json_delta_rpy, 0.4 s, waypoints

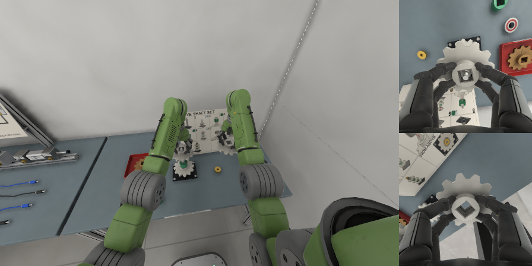R 562 -246 243, 0 0 -100, -64 -77 1, 33, tips 19 -24 145, 18 25 146, -18 24 146, -18 -24 145. L 582 3 218, -1 -1 -100, 22 97 -1, 32, tips 19 24 145, 18 -24 145, -18 -24 145, -18 24 145. Base. Camera 117 -15 760, 72 -12 -68, -17 -99 0

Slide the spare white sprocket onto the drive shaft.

{"right": {"position": {"x": 0.0, "y": -0.1, "z": 0.8}, "grip": 0.15, "thumb": {"thumb_x": -1.3, "thumb_y": 28.0, "thumb_z": -12.9}, "index": {"index_x": 2.0, "index_y": -40.0, "index_z": -21.0}, "middle": {"middle_x": 2.0, "middle_y": -38.0, "middle_z": -19.0}, "ring": {"ring_x": 2.0, "ring_y": 37.0, "ring_z": -18.0}}, "left": {"position": {"x": -0.6, "y": -0.6, "z": -24.6}, "rotation": {"roll": -0.1, "pitch": -0.1, "yaw": 0.0}, "grip": 0.13, "thumb": {"thumb_x": -1.4, "thumb_y": -25.2, "thumb_z": -11.1}, "index": {"index_x": 2.0, "index_y": 38.0, "index_z": -20.0}, "middle": {"middle_x": 2.0, "middle_y": 38.0, "middle_z": -19.0}, "ring": {"ring_x": 2.0, "ring_y": -38.0, "ring_z": -19.0}}, "base": {"forward": -0.2, "left": -0.1, "turn_left": 0.0}}
